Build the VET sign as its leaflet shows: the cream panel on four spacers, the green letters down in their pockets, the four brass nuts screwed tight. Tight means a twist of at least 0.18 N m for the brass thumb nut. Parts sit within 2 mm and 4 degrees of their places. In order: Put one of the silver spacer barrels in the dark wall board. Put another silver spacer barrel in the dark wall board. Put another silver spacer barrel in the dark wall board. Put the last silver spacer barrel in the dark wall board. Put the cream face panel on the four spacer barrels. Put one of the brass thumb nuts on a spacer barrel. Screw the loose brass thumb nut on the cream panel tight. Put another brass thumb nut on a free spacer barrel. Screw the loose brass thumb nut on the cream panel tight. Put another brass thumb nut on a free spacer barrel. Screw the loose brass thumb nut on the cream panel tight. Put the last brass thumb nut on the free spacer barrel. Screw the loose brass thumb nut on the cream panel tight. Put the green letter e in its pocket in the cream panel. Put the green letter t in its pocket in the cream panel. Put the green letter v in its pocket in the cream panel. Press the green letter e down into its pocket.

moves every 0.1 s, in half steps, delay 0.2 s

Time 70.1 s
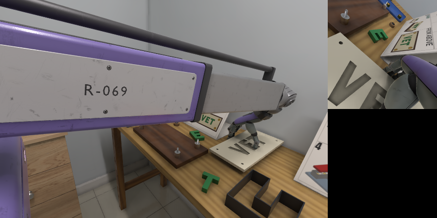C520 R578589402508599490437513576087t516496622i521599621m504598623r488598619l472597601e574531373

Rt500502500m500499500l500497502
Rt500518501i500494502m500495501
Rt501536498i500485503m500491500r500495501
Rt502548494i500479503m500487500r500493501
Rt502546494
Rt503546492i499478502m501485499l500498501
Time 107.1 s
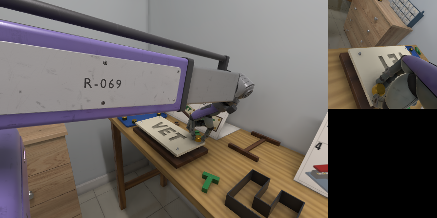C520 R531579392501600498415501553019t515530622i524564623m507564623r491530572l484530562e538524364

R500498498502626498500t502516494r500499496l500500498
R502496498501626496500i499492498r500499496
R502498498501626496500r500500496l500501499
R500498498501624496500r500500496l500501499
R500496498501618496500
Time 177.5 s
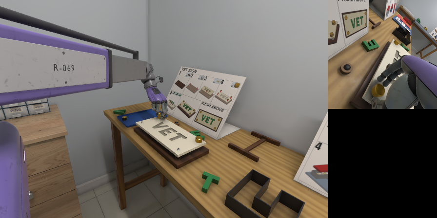C520 R494579443500600500563500423032t515524622i523571623m506571622r491530573l482531565e468525436

R499496496500382500500
R499498496502374500500r500501501l500501502
R499498496502372502500l500501502
R501498496502372502500
R501496496502372500500
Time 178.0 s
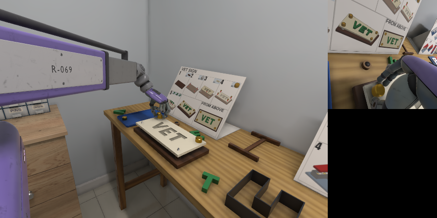C520 R494579443500600499600500499032t515524621i524571623m506571622r492531578l482532569e462524412

R499496496504378499500
R502496498504382501500
R504498497504386501500
R504498497502388502500
R504496497503386504500
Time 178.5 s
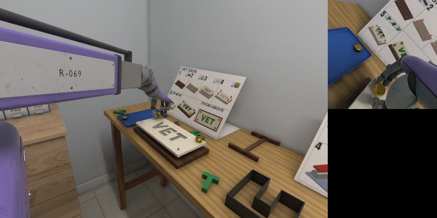C520 R493579442500600498544502590032t515524621i524571623m506571622r492531578l482532570e477524393

R502496500503382504500
R502496500503378504500
R502496500501374504500
R502496500501372504500
R502496500501370504500
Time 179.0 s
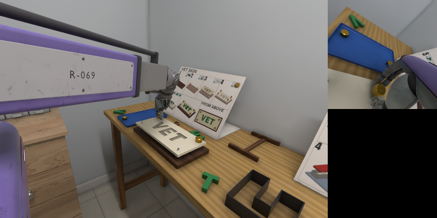C520 R493579442502600499448502585032t515524621i524571623m506571622r492531578l482532570e499524399

R500496498499370504500
R502496498496372503500
R502496500496388503500
R502496500498412502500i500501500
R500496498498446502500t500503500i500498500m500496500
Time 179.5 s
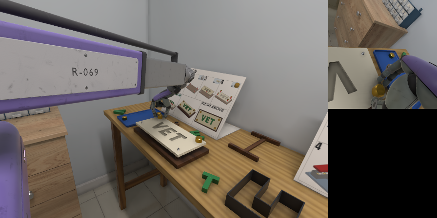C520 R494579442501600500400501498032t515524621i524571623m506571622r492531578l482532570e510525424

Rt500504500i500497500
R500498498498494500500m500496500
Rt500503500i500497500m500496500
Rt500503500m500496500
Ri500497500m500496500
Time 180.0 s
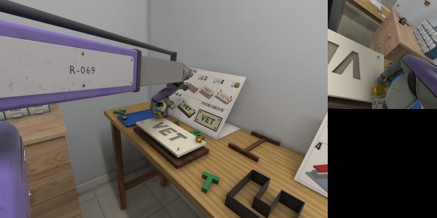C520 R494579442500600500403500474025t515527621i523568623m506567622r492531578l482532570e509525430

Rt500498500i500497500m500501500
hold
Ri500497500
Rt500503500i500501500m500498500
Rt501509498i500498499m500495499r500499498l501500499
Rt501516496i499494499m500492498r500499496l501499496
Rt501513496i499494499l502499496
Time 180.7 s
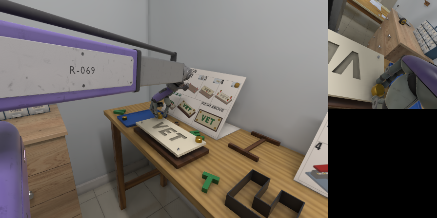C520 R494579443500600500403500474021t515528622i524565623m506564623r492531578l482532570e509525431

R500496498500510500500r500499496l502499496
R500496498500534500500i499494498m499493497r500499496l502500496
R502496498500564500500t501512496r500499496l501499496
R499498496500594500500m499492497r500499496l501499496
R499498496502614500500t501514496i499493499m500492497r500499496l500499496
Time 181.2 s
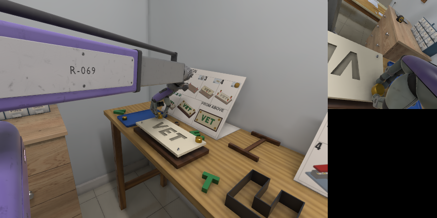C520 R494579443500600499401500488019t515530621i524564623m506564623r492530573l484531564e510525425

R499496496502626500500t501516495i499492499m500491497r500499496
R500496498502628500500r500499496
R500498498502628498500i499492498r500499496l501501498
R500498498502626498500r500500496
R499498496502624498500
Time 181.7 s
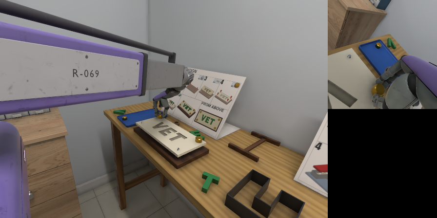C520 R494579443500600498443501582018t515530622i524563623m506563623r492528567l483530559e502524400

R499498496502620498500
R500498498501616496500
R500498498501612496500
R500498498501612496500t502516494r500500497
R500498498501614496500
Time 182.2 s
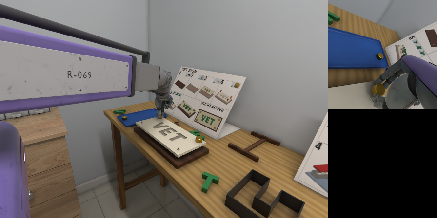C520 R494579442499600498530502595018t515530622i524563623m506563623r492528566l484531557e479524392

R500498500499620496500
R500498500499624496500
R500498500499626496500
R502498500497628496500
R502498500498628498500
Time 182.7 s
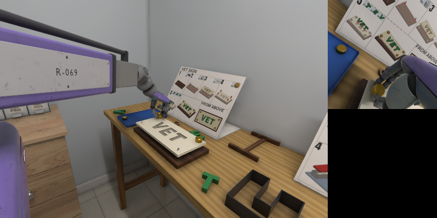C520 R494579442499600501598501517018t515530621i524563623m506563623r492528565l484531557e463524409

R502498498498626498500
R500498498496612499500
R500496500496590499500t503515495i498494498
R502496500496558501500t501507498i499497499m500496498r500500499l500500501
R502496498498528500500t500499500i501500500m500500499r500500501l499500500
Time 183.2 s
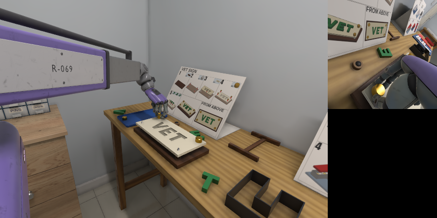C520 R494579442500600501575501434018t514530621i524563623m506563623r492528565l484531557e467525434

Ri501500500m500501500r499500500l501500500
Rt501499500i500501500r500500499l501500500
Rm500501500r500500499l501500500
R500498498t501499500i500502500m500502500
Rt500496500i500504500m500504500
Rt500496500
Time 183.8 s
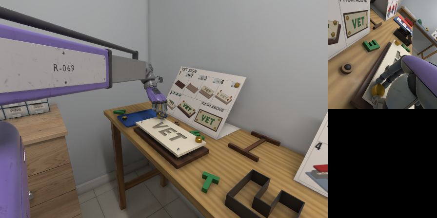C520 R494579442500600500561500421024t514527622i524565623m506566623r493528565l484531556e469525437

Rt500498500m500504500r500500503l500500502
Ri500502500m500502500r500500505l499500508
R500498498500482500500r499502508l499500507
R500498498500456500500t501500500i499502500r499501506l499501510
R500498498500422500500
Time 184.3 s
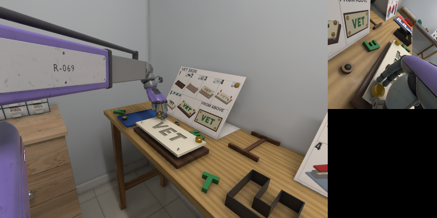C520 R494579443500600500567500426030t514525622i524570623m506570623r492529571l482530563e469525437

R499498496500396500500r500501503l500501505
R499498496500378500500r500501503
R499496496502374500500l500501502
R501496496502372500500r499501502l500501502
R501498496502374502500l500501502
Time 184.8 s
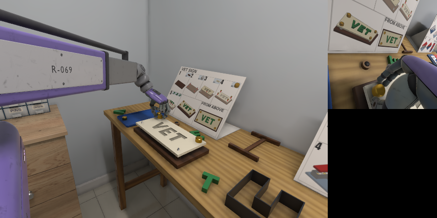C520 R494579443500600499600501508031t515524622i523571623m506570623r492530577l482532569e462525416

R501498496502376502500
R500496498504380501500
R502496498504384501500
R502496498504388501500
R504498497502388502500
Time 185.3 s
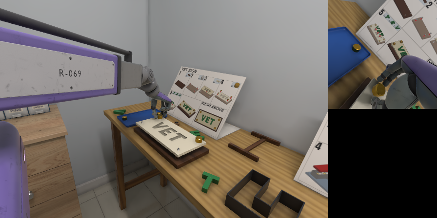C520 R493579442500600498554502584031t515524622i523571623m506570623r491531578l481532570e474524394

R504496497502386502500
R504496499503380504500
R502496500503376504500
R502496500501372504500
R500496500501372504500
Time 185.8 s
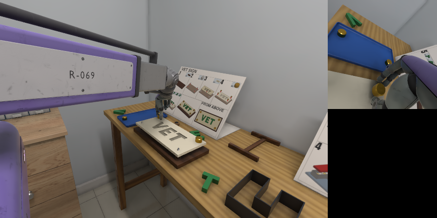C520 R494579442502600499461502592031t515524622i523571623m506570623r491531578l481532570e496524396

R502496500499374504500
R502498498499374504500
R502498498498378502500
R500496498498394502500
R500496498498420502500t500501500m500498500
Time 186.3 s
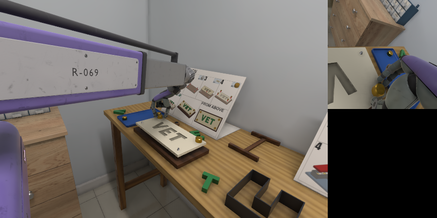C520 R494579442501600501401501511031t515524622i523571623m506570623r491531578l481532570e510525420

R500496498496456503500t500504501i500498501m500495500
Rt500504500m500495500
Rt500504500i500496500m500495500
R502496498500500500500t500505500i500494500m500495500
Ri500491499m500495500
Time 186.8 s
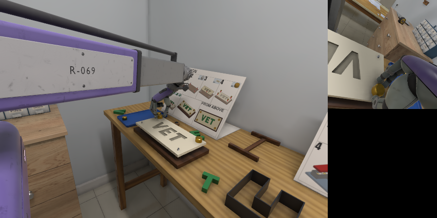C520 R494579443500600499403500475023t515528622i523568623m506565623r491531578l481532570e509525430

Rt500499500m500499500
Rt500504498i500497499m500496498
Rt501512496i499495499m500493497r500499497l501500498
Rt502519494i499493498m500490496r501499496l502499496
Rt502517494i499492498
Rt502516495r500499496l502500496
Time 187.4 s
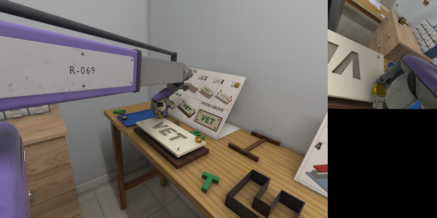C520 R494579443500600500403500475019t515530622i524564623m507564623r491531576l482532568e509525430

R499496496500516500500i498491498r500499496l502500496
R499496496500540500500r500499496
R499498496500574500500t502517494m499489496r500499496l501499496
R500498498502602500500t503518494i499491498r500499496l500499496
R499496496502620500500r500499496
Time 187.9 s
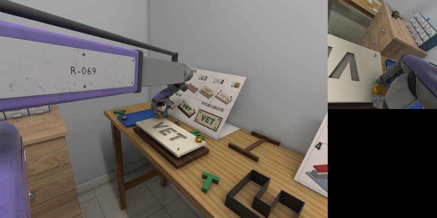C520 R494579443500600499400500509018t515530622i524564623m507563623r492529571l484531561e511525424

R499496496502626500500m499490496r500499496l500500497
R499498496502626500500r500499496
R499498496502628498500
R499498496502626498500
R498496498502624498500i498490498r500501498l500500499
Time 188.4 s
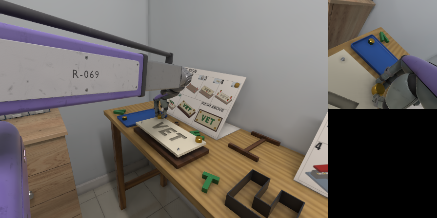C520 R494579442500600498458502591017t515531622i524564623m506563623r492528566l483531557e500525399

R498496498502620498500
R498496498504616497500
R498498498504612497500r500501498
R498498498501612496500
R500498500499616496500
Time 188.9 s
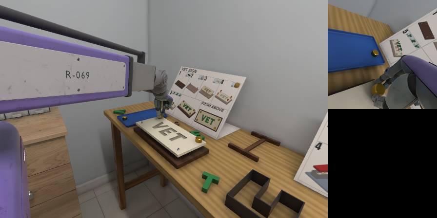C520 R494579442499600499544502590017t514531622i524563623m506562623r492529565l483531556e478524392

R500496500499620496500
R500496500501624496500
R500496500499626496500t505518493m500492496
R500496500500628498500
R500496500498628498500
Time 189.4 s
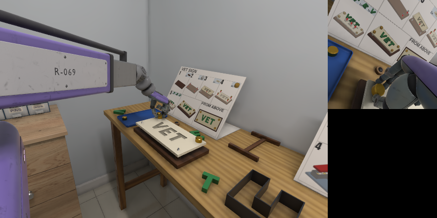C520 R494580442499600500599501512017t514530622i524563623m506562623r492529564l483531556e463525410

R500496500498624498500
R500496500498606498500
R502496500498582498500t503515495i498493498m500494498
R502496500498548500500t501505499i499498500m500498500
Rt500499500i500501500m500501500r500500501
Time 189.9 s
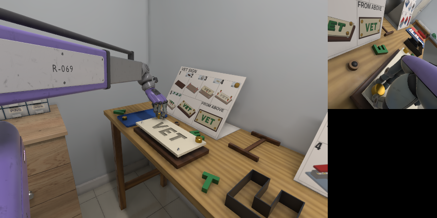C520 R494580442500600501568500427017t515530622i524563623m506562623r492529564l483531556e467525435

Rr500500501
Rt501499500m500500499r500500499
Rt501499500i500501500m500500499r500500499
Rt501497500i500503500m500502500
Rt501494500i500507500m500507500r500500503l500500503
Rt500496500i500506500m500507500r499501506l500500508
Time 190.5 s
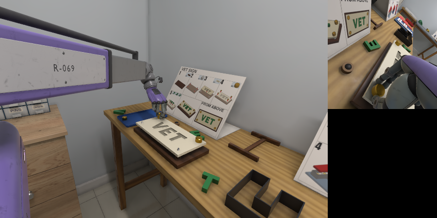C520 R494579442500600500562500421022t514527622i524565623m506565623r493529564l483531556e469525437

Rt500499500m500504500l500500507
Ri500501500l500501509
Rr500501503
R500498498500496500500r500501503l500501505
R500498498500476500500m501500500r500501503l500502505
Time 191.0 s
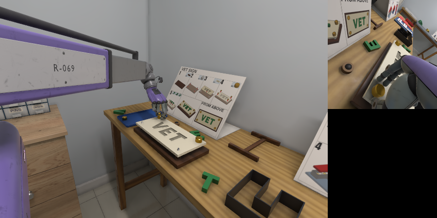C520 R494579443500600500562500421032t515524622i524571623m506571623r492530572l482531565e469525437

R500498498500450500500r499501503l500501502
R499498496500420500500l500501502
R499498496500398500500r500500502l500501502
R499498496502386500500
R499498496502384500500
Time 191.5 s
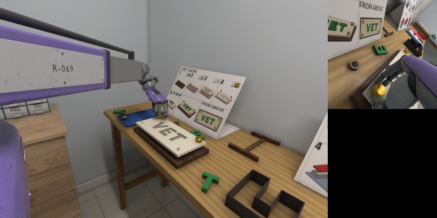C520 R494580443499600499591500459032t515524622i524571623m507571623r491532577l481532569e463525426

R501498496502382500500
R501496496502382500500
R502496498502382502500
R500496498502382502500
R502498498504384501500
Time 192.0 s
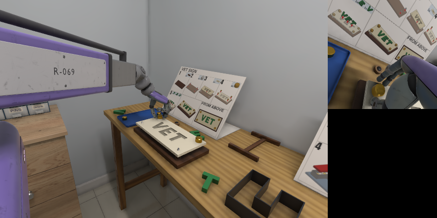C520 R494580443500600498589501545032t515524622i524571623m507571623r492532578l481533570e467524401

R503496495504386501500
R504496497504390501500
R504496499503388504500
R502498500503388504500
R502496500503384504500
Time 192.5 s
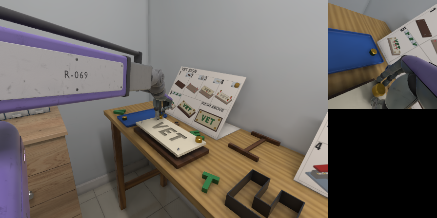C520 R493580442501600498514501599032t515524622i524571623m507571623r492532578l481533570e486524392

R500496498501382504500
R502496500501382504500
R502496500501382504500
R502496500499382504500
R502498498498382502500
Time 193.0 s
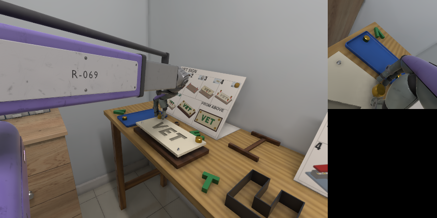C520 R494580442501600500426501568032t515524622i524571623m507571623r492532578l481533570e506525406

R502498498498384502500
R500496498498398502500
R500496500496420501500t500502500i500496500m500499500
R500496498498450500500t500505500i500492500m500495500
R500496498498478500500t500506500i500491499
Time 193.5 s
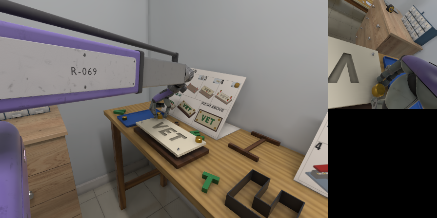C520 R494579442500600501402500482032t515524622i524571623m507571623r492532578l481533570e509525430

Rt500505500i500492499m500495500
Rt500505500i499499500m500495500
Rt500500499m500495500
Rt500504499i499498500m500499500
Rt501511497i499493499m499496498r500499498l501499499
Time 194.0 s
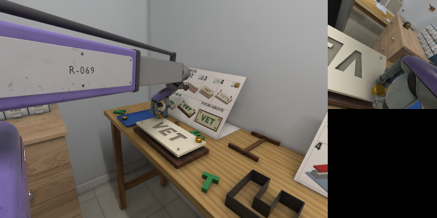C520 R494579443500600500406500467021t515528622i524564623m507565624r492531578l481533570e508525432

R502498498t501515495i499491498m499494497r500499496l502499496
Ri499492498
Rt501514495i499491498m500493497r500499496l502499496
Rt501514496r500499496l502499496
Rr500499496l501499496
Ri498492498r500499496l501499496
Rr500499496l501499496
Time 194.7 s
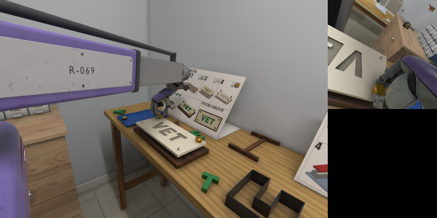C520 R494579443500600500406500467018t515530622i525563623m506564623r492530573l483531564e509526432

Rr500499496
Rr500499496l500500498
R500496498500502500500r500499496
R500496498500520500500
R500496498500544500500r500500497l500501499
R502498498500574500500
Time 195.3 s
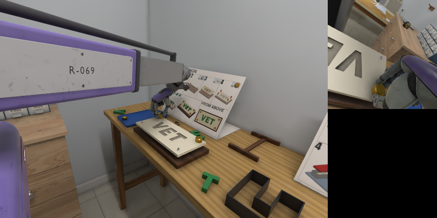C520 R494579443500600499404500471018t515530622i524563623m506564623r492528567l483530559e509526431

R502498498502598500500
R500498498502612500500t501515495i498491498m499492497r499501498l501501500
R500496498502618500500t502517494i498490498m499491497r499501498
R500498498502618500500t502519493i498489497m499490496
R500498498502616498500m500491497r500500498
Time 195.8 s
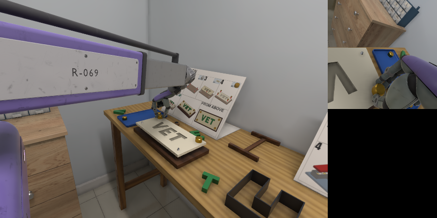C520 R494580443500600499412500548018t515530622i524563623m506564622r492529565l483531557e509525411

R500498498502616498500i498489497
R500496498502616498500
R500496498502614498500
R500496498502614498500
R500496498502612498500
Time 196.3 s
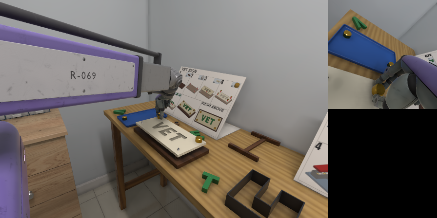C520 R494580443499600499491501600017t514530622i524563623m506563623r492529564l483531557e490525393

R500498498502612498500
R500498498500612498500
R500498498499614496500
R502498500497616496500
R502496498497618496500
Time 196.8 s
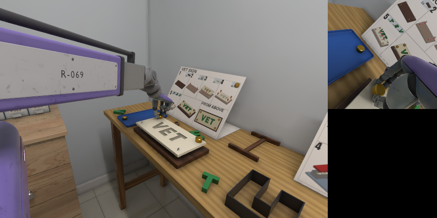C520 R494580442499600500582501558017t513531622i524563623m506563623r492529564l483531557e470525397

R502496498497618496500
R502496498497620496500
R502496500498618498500
R502496498496616501500
R500496498496604501500
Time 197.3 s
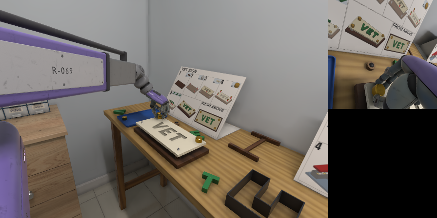C520 R494580443500600502596501473017t513530622i524562623m506563623r492529564l483531557e462525421

R500496498496586501500t505518494m500492497
R500496498496556501500t503509497i499495499m500496498r500500499
R502496498496528501500t501500500i500501500m500499500r500500501l499500500
Rt500499500m500501500r499500500l499500500
Ri500501500r500500499l501500500
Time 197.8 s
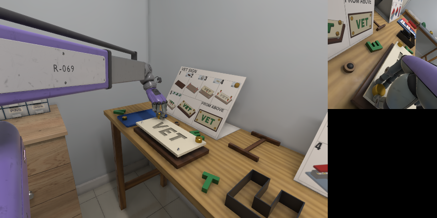C520 R494580443500600500562500422019t512529622i524563623m506564623r492529565l483531557e469526437

Rt501500500i500501500m500501500r500500499l501500500
Rt501499500i500502500m500501500
Rt501495500i500506500m500505500r500500501l500500502
Rt503494499i500506500m500506499r500500503l499501505
Rt503497500m500504500r499501509l500500506
Rl500500509
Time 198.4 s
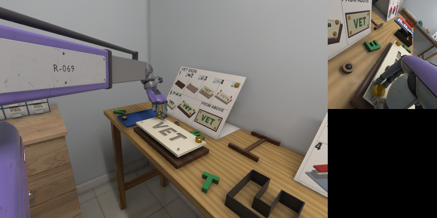C520 R494580443500600499562499422029t513524622i524569623m506569623r492529566l482531558e469526437

Rt501501500i499500500l500500505
Rr500501503l500501504
Rr500501503l500501502
Rr500501503l500501502
Rr500501503l500501502
Rl500500504
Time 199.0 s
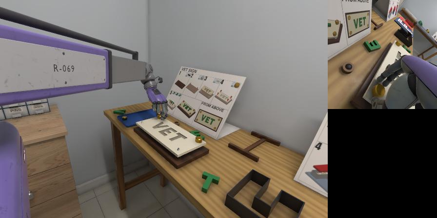C520 R494580443500600499562499422031t515524622i523570623m506570623r491531577l482532568e469526437

hold
R500498498
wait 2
R500498498502478500500
R500498498502452500500
R499498496502422500500
R499498496500402500500
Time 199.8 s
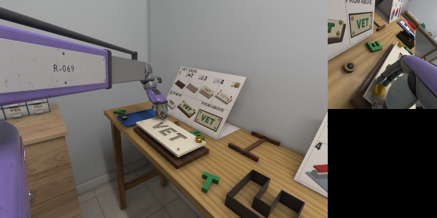C520 R494580443500600500573500432031t515524622i523570623m506570623r492531578l482532570e467526434

R499498496500388500500
R500496498502386500500
R500496498502386500500
R501496496502388500500
R501498496504404499500
